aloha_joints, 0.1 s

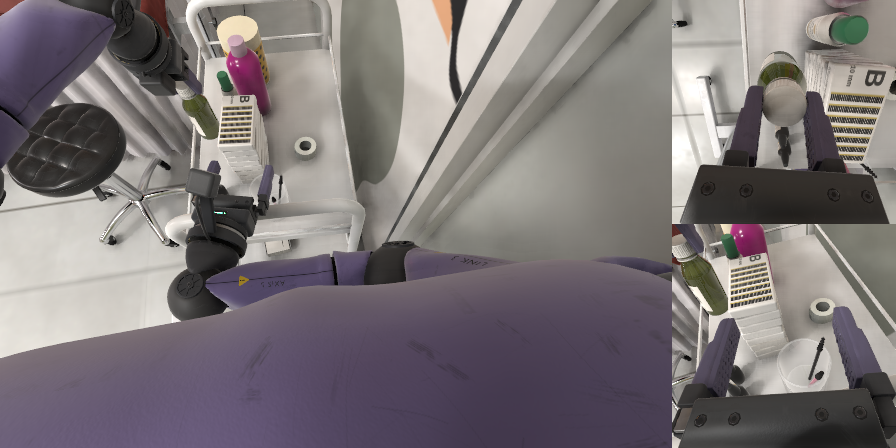R joints 30 -11 -86 81 -56 -102 88, 336 88 899, 95 -25 -18, -26 -97 0, 68. L joints 75 31 -74 63 65 -68 22, 518 173 895, 34 -5 -94, -15 -99 0, 29. Torso joints 367. Camera 98 -7 1263, 35 -6 -93, -17 -99 0
[1.315, 0.547, -1.293, 1.091, 1.135, -1.194, 0.390, 0.42, 0.519, -0.198, -1.492, 1.409, -0.984, -1.782, 1.543, 1.00, 0.367]

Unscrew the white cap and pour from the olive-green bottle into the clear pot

[1.396, 0.587, -1.258, 1.193, 1.164, -1.323, 0.422, 0.00, 0.519, -0.198, -1.492, 1.410, -0.984, -1.782, 1.543, 1.00, 0.367]
